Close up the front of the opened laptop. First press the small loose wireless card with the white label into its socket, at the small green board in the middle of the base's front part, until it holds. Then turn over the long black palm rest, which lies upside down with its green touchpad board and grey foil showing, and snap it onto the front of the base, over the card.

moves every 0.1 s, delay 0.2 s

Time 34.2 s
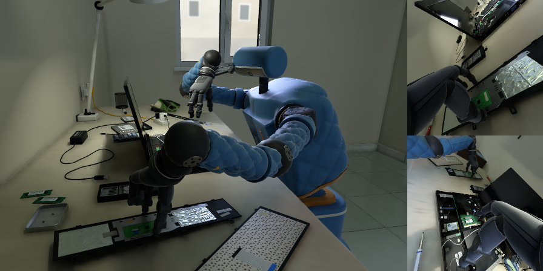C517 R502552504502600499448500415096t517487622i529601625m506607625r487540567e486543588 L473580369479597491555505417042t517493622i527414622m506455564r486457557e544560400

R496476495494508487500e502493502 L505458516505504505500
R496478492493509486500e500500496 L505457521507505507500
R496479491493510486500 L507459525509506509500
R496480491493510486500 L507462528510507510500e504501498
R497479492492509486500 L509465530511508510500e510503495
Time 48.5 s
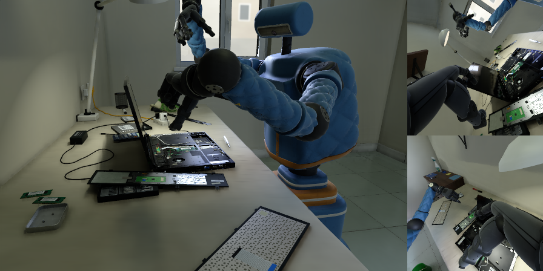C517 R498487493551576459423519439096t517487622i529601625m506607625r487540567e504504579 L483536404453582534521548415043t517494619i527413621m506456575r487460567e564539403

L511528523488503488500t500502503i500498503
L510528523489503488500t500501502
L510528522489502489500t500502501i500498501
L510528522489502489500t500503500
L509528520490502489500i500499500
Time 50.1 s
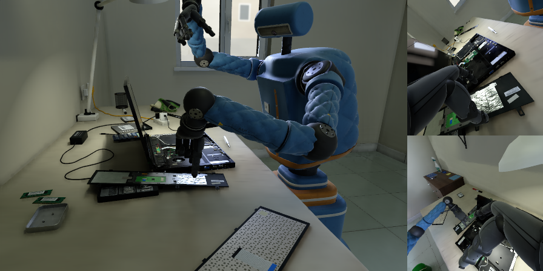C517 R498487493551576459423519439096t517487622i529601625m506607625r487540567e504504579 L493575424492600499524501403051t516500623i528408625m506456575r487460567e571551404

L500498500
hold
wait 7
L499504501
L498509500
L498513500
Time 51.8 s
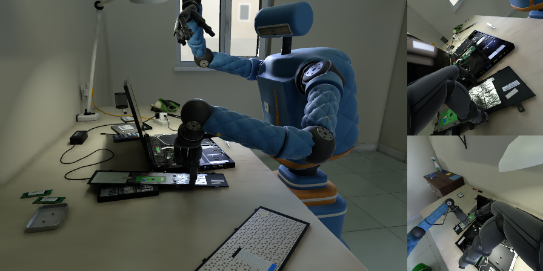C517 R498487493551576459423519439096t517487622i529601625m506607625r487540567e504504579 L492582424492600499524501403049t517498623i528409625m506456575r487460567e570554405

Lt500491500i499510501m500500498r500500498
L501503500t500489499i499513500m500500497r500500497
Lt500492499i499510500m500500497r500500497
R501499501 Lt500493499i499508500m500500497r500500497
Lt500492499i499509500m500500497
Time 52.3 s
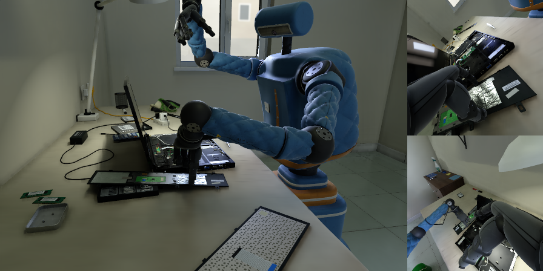C517 R498487494551576459423519439096t517487622i529601625m506607625r487540567e504504579 L491582424491600500523502403041t517492623i527413625m506456572r487460564e570554406

Lt500491500i499510500m500500497r500499498
Lt501490500i499511500r500499498
Lt501489500i499512500m500500498r500499498
Lt501487499i499513500r500499498
Lt501486499i499514499m500499498
Lt501485499i499515499r500499499
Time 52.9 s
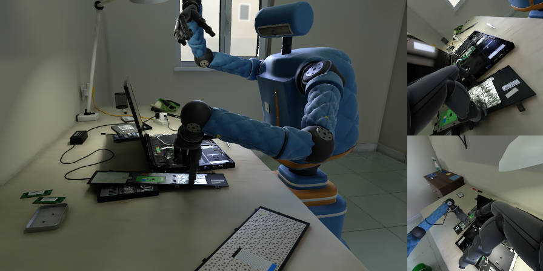C517 R498487493551576459423519439096t517487622i529601625m506607625r487540567e504504579 L491582424491600501523502403040t517491623i527414625m506456567r487459560e570554406

Lt501484499i499516499r500499499
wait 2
Li499517499m500500499r500500499
hold
L502504500
L504503499
L508502496
L512502494
L514501493
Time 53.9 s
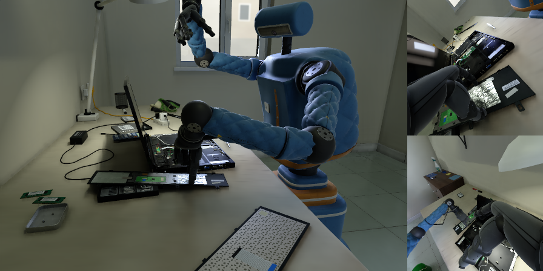C517 R498487493551576459423519439096t517487622i529601625m506607625r487540567e504504579 L492582423491600501524503403039t516490623i527414625m506455564r486457557e570554405

L514501492
L514501492
L514501492
L512501494
L509502496t502488499i499514499
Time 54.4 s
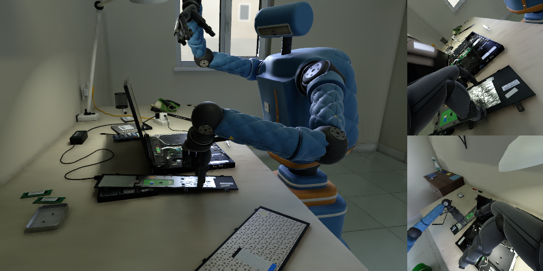C517 R498487493551576459423519439096t517487622i529601625m506607625r487540567e504504579 L498582419491600500524502403039t516490623i527414625m506455564r486457557e577553402

L506502498t501495500i500505500
Lt500501500i500499500
Li500499500
Lt500503501i500498501
Lt500504501i500498501
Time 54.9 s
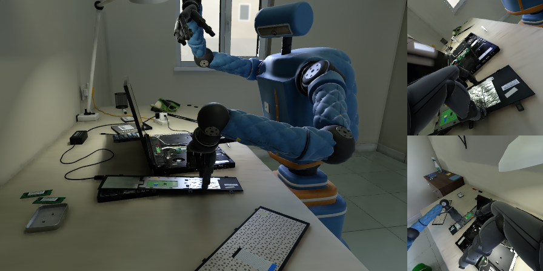C517 R498487493551576459423519439096t517487622i529601625m506607625r487540567e504504579 L500583417491600500524502403039t516490623i527413625m506455564r486457557e580552401

Li500497500
Lt500502500
hold
Li500497500
hold
Li500496500
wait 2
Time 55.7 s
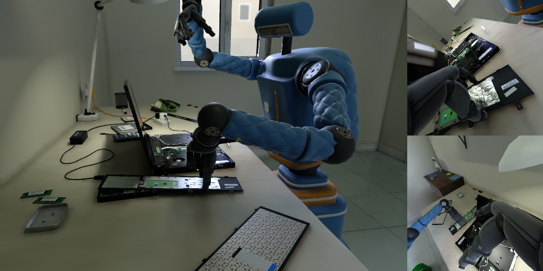C517 R498487493551576459423519439096t517487622i529601625m506607625r487540567e504504579 L501582417491600501524503403045t516494624i527411626m506455564r486457557e580552401

hold
hold
hold
hold
Li500496499
hold
hold
hold
Li500497500
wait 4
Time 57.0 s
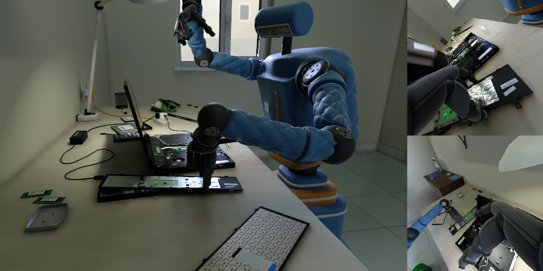C517 R498487493551576459423519439096t517487622i529601625m506607625r487540567e504504579 L501583417491600500523502403046t516495624i528409625m506455564r486457557e580552401

Li500497500
hold
hold
Li500498500
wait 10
Li500498501
hold
Li500498500
hold
hold
L502502502
L502497502
L501491502i500498499
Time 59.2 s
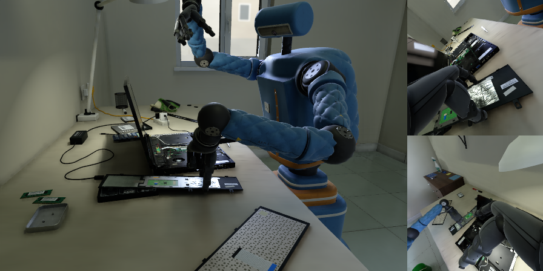C517 R498487493551576459423519439096t517487622i529601625m506607625r487540567e504504579 L501582417491600501523503403046t516495624i527410626m506455564r486457557e580552401

L494486501
L485486500t500502500m500501504r500501504
L476490499t501504500m500501507r500501505
L470493498t501504500m500501507r500501505
L468493497t501504500i500499500m500500506r500501505
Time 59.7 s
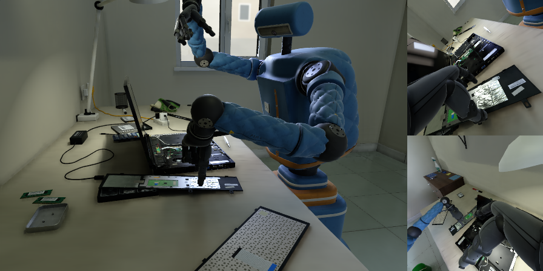C517 R498487493551576459423519439096t517487622i529601625m506607625r487540567e504504579 L496578416492600500523502403047t516496624i528408625m506456566r487458559e575551402

L469493497m500500504r500501504
L474494498r500501503
L481496499
L491497500m500500501r500500501
L498498501r500500501
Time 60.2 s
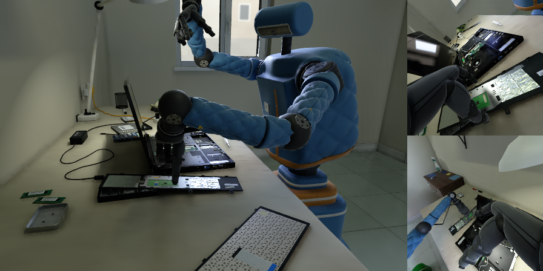C517 R498487493551576459423519439096t517487622i529601625m506607625r487540567e504504579 L481576415492600500523502403052t517500624i528407625m506456574r487459565e557547410

hold
hold
hold
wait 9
L500503504501500500500
L499507506502501499500t500495500i500504500m500500499r500500499
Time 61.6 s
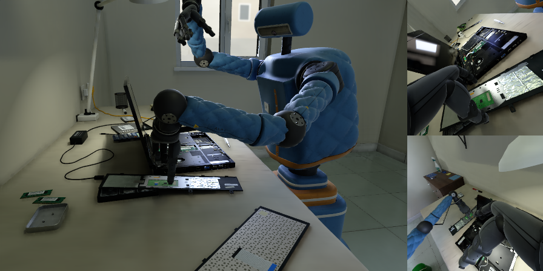C517 R498487493551576459423519439096t517487622i529601625m506607625r487540567e504504579 L478575414492600499523501403052t517500624i528407625m506456575r487460567e554545411

L499510505t500499500i500501500m500499500r500501500
L499510504501501500500t500496500i500503500m500500499r500500499
L500508503t500501500i500499500m500500501r500500501
L501505502
hold
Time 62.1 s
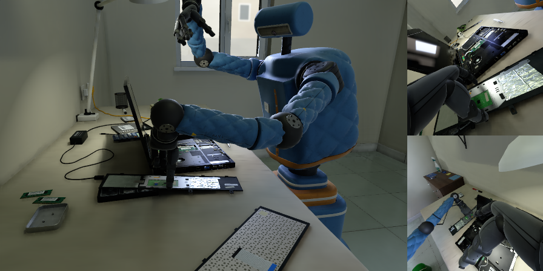C517 R498487493551576459423519439096t517487622i529601625m506607625r487540567e504504579 L477580416493600502522504403048t517497624i527410625m506456574r487460566e553547413

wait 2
L501500501t500497500i500503500m500500499r500500499
Lt500494500i499507500m500500497r500500497
hold
Lt500497500i500504500m500500497r500500497
L501499501t500499500i500501500m500500497r500500497
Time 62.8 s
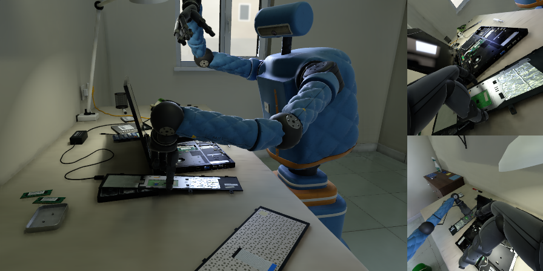C517 R498487493551576459423519439096t517487622i529601625m506607625r487540567e504504579 L477581416493600502522504403046t517496624i527411625m506456573r487460565e553547413

Lt500501500m500500497
Lt500499500m500500499r500499499
Lt500493500i499507500
Lt501486500i499514500m500500499r500499499
Lt501481499i499519499m500500497r500499498
Lr500500497
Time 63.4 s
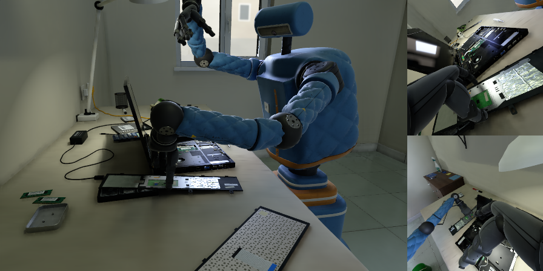C517 R498487493551576459423519439096t517487622i529601625m506607625r487540567e504504579 L477581416493600502522504403045t517495624i527412625m506456570r487459562e553547413

Lm500500497r500499497
Lm500500497
Lr500499498
L502499501m500499498
hold
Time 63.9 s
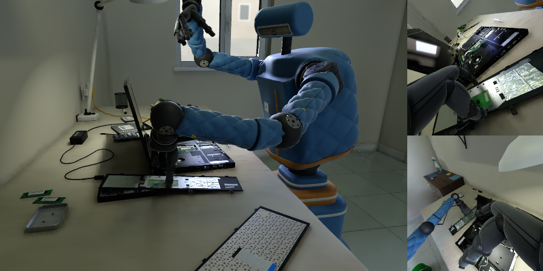C517 R498487493551576459423519439096t517487622i529601625m506607625r487540567e504504579 L477581416493600502522504403039t517491624i527415625m506456566r487458558e553547413

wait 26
Lt503484498
hold
hold
hold
hold
hold
hold
hold
hold
hold
hold
hold
L501497501
L501495501
L502491502
L503487501
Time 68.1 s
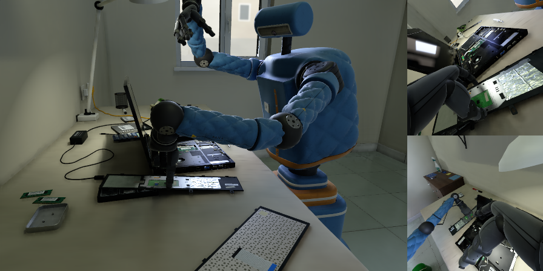C517 R498487493551576459423519439096t517487622i529601625m506607625r487540567e504504579 L477581416493600502522504402040t517491623i527415625m506455564r486457557e553547413

L505484500
L508482499
L508484500
L506489500
L503494500
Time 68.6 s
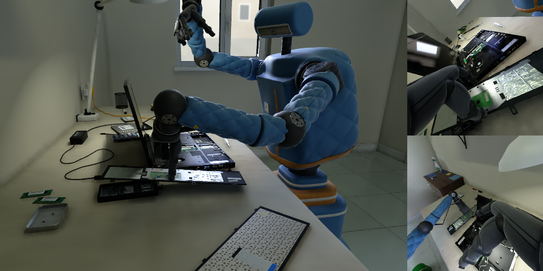C517 R498487493551576459423519439096t517487622i529601625m506607625r487540567e504504579 L479574415493600502522503403040t517491623i527415625m506455564r486457557e554546411

L502496501
hold
hold
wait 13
L503495501501500501500
L506490501502501501500
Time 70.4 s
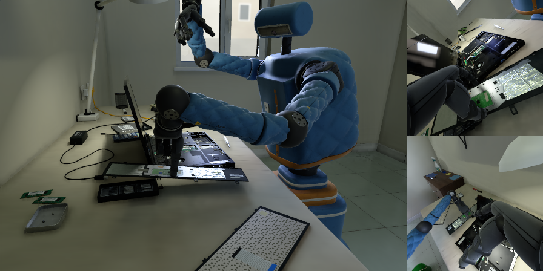C517 R498487493551576459423519439096t517487622i529601625m506607625r487540567e504504579 L480572415493600502522504403040t517491623i527415625m506455564r486457557e555545411

L509485501503501502500
L512480501505502503500
L517474500507503505500
L520469500508503506500e514494489
L522464499510504506500e516490488
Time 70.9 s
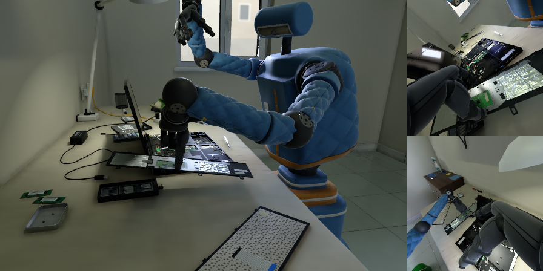C517 R498487493551576459423519439096t517487622i529601625m506607625r487540567e504504579 L483567415490599507520509402040t517491623i527415625m506455564r486457557e558545409

L524461499511504507500e517488487
L525460500511504507500e518488488
L525460500511504507500e515491491
R501499501499500500500 L525461500511505507500e510494494
R500499500499501498500e499499503 L524462500511505507500e508495496
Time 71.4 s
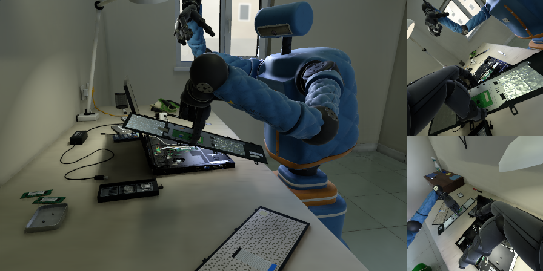C517 R498487493551576459423519439096t517487622i529601625m506607625r487540567e504504579 L496546415478593528510531405040t517491623i527415625m506455564r486457557e569540401

R500499499498503496500e499499505 L524461500512504507500t501484499
R500499498497504495500 L523461501512504507500
R499500497496505493500 L520463503511505507500
R499500495495506491500 L515465506511505507500
R499500495495507490500e498508501 L509468510512505507500
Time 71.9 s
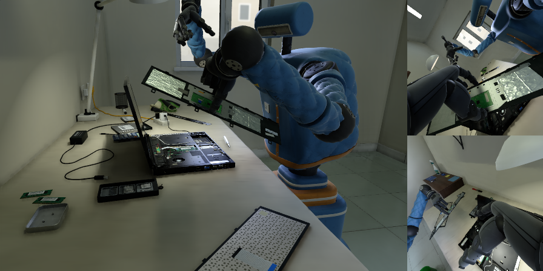C517 R497487492553572455422522442096t517487622i529601625m506607625r487540567e504505581 L507527415470583548498549413040t517492623i527415625m506455564r486457557e575538398

R500500495495507490500 L504470514512505508500
R499500496495506490500 L498473518512505508500
R499500495495506490500 L493475521512504508500
R500500495495507491500 L490477523512504508500
R500500495495507491500 L489477525513505508500
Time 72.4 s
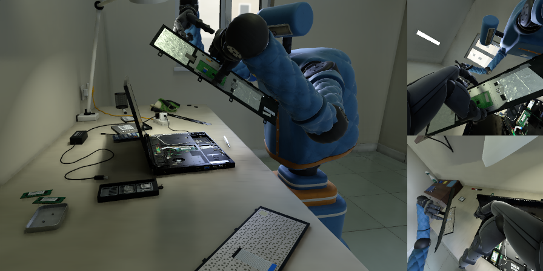C517 R496487488559555441420532449096t517487622i529601625m506607625r487540567e503510581 L510509422464563569481567428040t516492624i527416625m506455564r486457557e572538399

R499500495495506490500 L488478525513505508500
R500500494495506490500 L487478525512505508500
R500500494495507491500 L487478525512505508500
R500500495495507491500 L487478526513505508500
R500501495495506490500 L487478526513504508500e471509525
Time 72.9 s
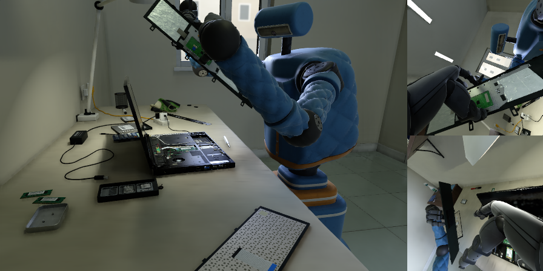C517 R496487484560538429421542456096t517487622i529601625m506607625r487540567e502515581 L503496436464540584464578448040t516492624i527416625m506455564r486457557e561543406

R500500495495506490500 L487478525513504508500e470507527
R500500495495507491500 L488480523511504508500e474504525
R500500495496507491500e499506503 L490482521510504507500e476502524
R500500495496506490500e499502507 L492485518509503506500e480502522
R500499495495506490500e499504505 L494488515507502505500
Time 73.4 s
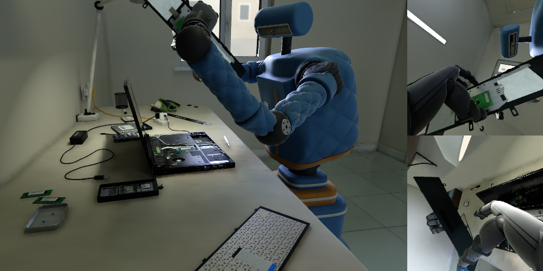C517 R495487480555521419424553461096t517487622i529601625m506607625r487540567e502521580 L496485449468515594449581470040t516492624i527416625m506455564r486457557e547546418

R501500494495507490500 L496491510505502503500
R500501494495507491500 L498493506503501502500
R501500494495506491500 L500496504
R501500495495506490500 L501498503
R501500495496506491500
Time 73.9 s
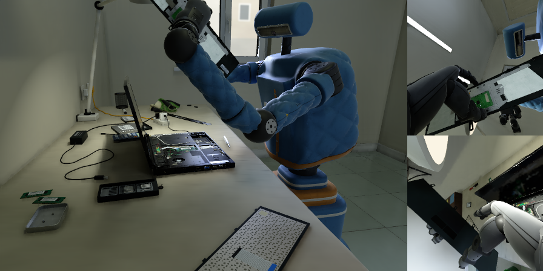C517 R494487476547503412430563465096t517487622i529601625m506607625r487540567e502524582 L493479454471503596443580480040t516492624i527416625m506455564r486457557e540547426

R500500496496505493500
R501499498497503495500
R501499499498502497500
Lt503482498
hold
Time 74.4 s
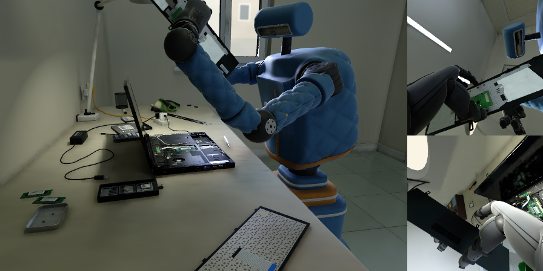C517 R493487473539491408437569466096t517487622i529601625m506607625r487540567e502528580 L493480455471503596443580480040t516492624i527416625m506455564r486457557e540547426

hold
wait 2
R501498503
hold
hold
L502499502
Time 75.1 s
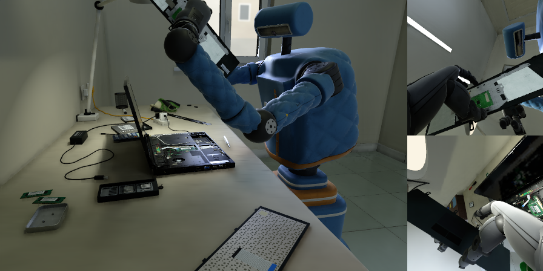C517 R493488473538491408437570466096t517487622i529601625m506607625r487540567e502529580 L493480455471503596443580480040t517492623i527415625m506455564r486457557e540547426

hold
hold
hold
hold
hold
hold
hold
Lt502483499
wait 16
Lt501482499i499515498
hold
hold
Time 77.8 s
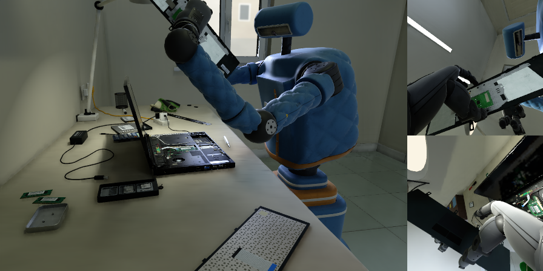C517 R493487473538490408437570466096t517487622i529601625m506607625r487540567e502529580 L493480455471503596443580480040t517492624i527415625m506455564r486457557e540547426

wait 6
R502499501
R503499496501499500500
R504498491502497500500
R506497486503496501500e502485490 L501498501
R507497483504495501500e502479492
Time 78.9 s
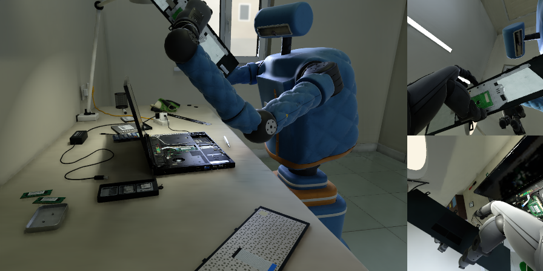C517 R493488472539491408437570466096t517487622i529601625m506607625r487540567e502528579 L493480455471503596443580480040t516492624i527415625m506455564r486457557e540547426

R507497484e501480494
R507498486501499500500e501484496
R506498490e501488497
R506497494e501492498
hold
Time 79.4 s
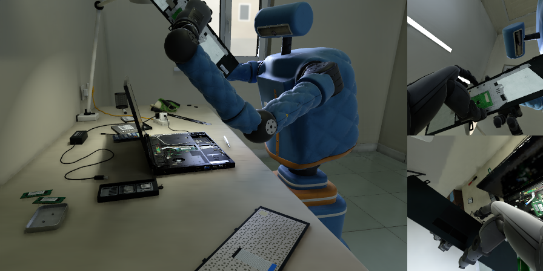C517 R496487463545496411439571466096t517487622i529601625m506607625r487540567e503519576 L493480455471503596443580480040t516492624i527415625m506455564r486457557e540547426

hold
hold
Rt500511502i500497500m500495500
Ri500497500
Rt500509501m500495500
Rt500501500i501505498m500495500
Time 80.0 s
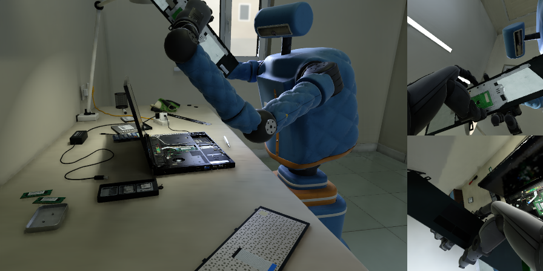C517 R497487461544496411439571466096t517490623i528600625m506606624r487540567e503516575 L493480455471503596443580480040t516492624i527415625m506455564r486457557e540547426

Rm500495500
Rm500495500
R502499501m500495500 Lt503483499i499516499
Rm500495500
Rm500495500
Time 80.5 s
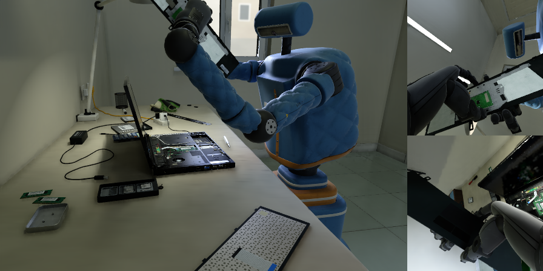C517 R497487461544496410439571466087t517495623i528599626m506597624r487540567e503516575 L493480455471503596443580480040t516491624i527415625m506455564r486457557e540547426

Rm500495500
Rm500495500
Rm500495500
Rm500495500
Rt500506501i500502499m500499500
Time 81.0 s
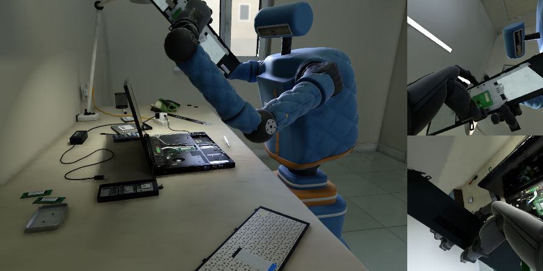C517 R497487461544496411439571466083t517495623i528599626m506590624r487540567e503516575 L493480455471503596443580480040t517492624i527415625m506455564r486457557e540547426

Rt500513502i500499501m500497500r500500497
Rt500519502i500496501m500494499
Ri500495501m500493499r500500497
Rm500492499r500500497
Rr500500497
Rr500500497
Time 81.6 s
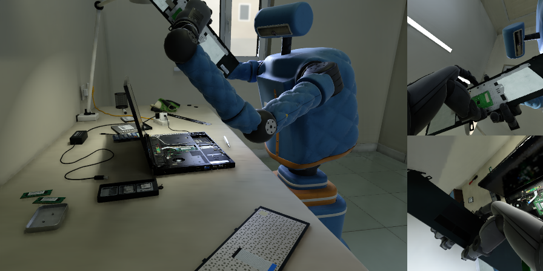C517 R498487461545496411439571466077t516498624i528597626m506588624r487540563e503517575 L493480455471503596443580480040t517492624i527416625m506455564r486457557e540547426

Rt501516501r500500497
hold
Rr500501497 Lt501491500i499508500
Lt500499500i500499500
Lt500501500
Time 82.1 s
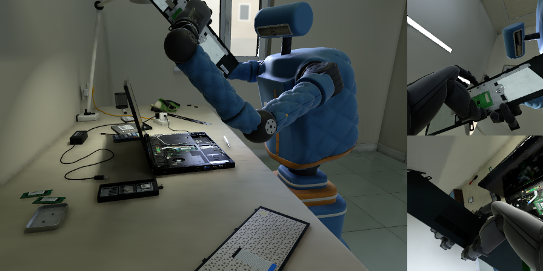C517 R498487461545496411439571466077t516499624i528597626m506588624r487540559e503517575 L493480455471503596443580480040t517492624i527416625m506455564r486457557e540547426

Rt501515501r500501499 Lt500501500i500497500
Lt500502500i500496500
Lt500503500i500496500
Li500495501
hold
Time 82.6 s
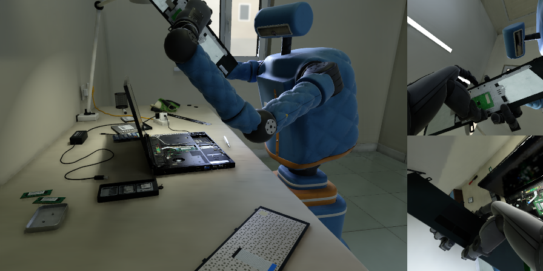C517 R497487461544496411439571466076t517499624i528598626m506588624r487542557e503517575 L493480455471503596443580480044t517495624i527414625m506455564r486457557e540547426

Ri500494501r500501500
Li500501500
L502499500
L503499497t500501501
L505498491t500505500i500497499m500501504r500501503
L509497483500498500500t500506500i501495499m500501507r500501505
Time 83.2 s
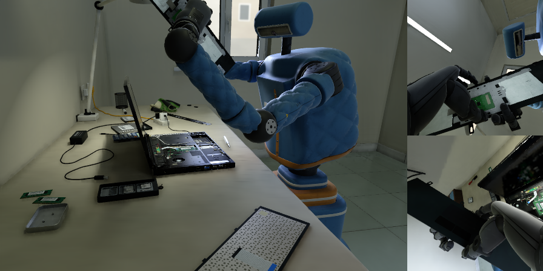C517 R497487461544496410439571466074t517501624i528598626m506585624r486543556e503517575 L494480454471503596443580480048t517497624i527410626m506455564r486457557e540547426

Rt501514500i500492501m500494500 L514497475500495500500t500507499i501493499m500501507r500501505
L518499469500492500500i501494500m500500506r500501505
R501500502500500501500 L521499465500489500500t500505499i500494500m500500504r500501505
R501502504502499503500 L524498462500487500500
R502507507504499505500 L525498461500486500500t500504499i500497499
